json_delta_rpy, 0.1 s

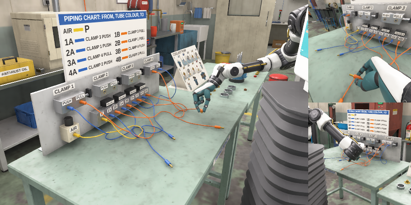R 349 -269 70, -5 58 -81, 100 -3 -8, 1, tips 15 36 124, 16 58 125, 7 45 62, -10 43 56, -22 42 51. Base. Camera 439 776 528, 12 -92 -38, -99 -13 1

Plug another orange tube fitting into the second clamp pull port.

{"arm": {"position": {"x": 3.9, "y": -2.4, "z": 3.6}, "rotation": {"roll": -0.3, "pitch": 0.3, "yaw": -3.5}, "grip": 0.00}}
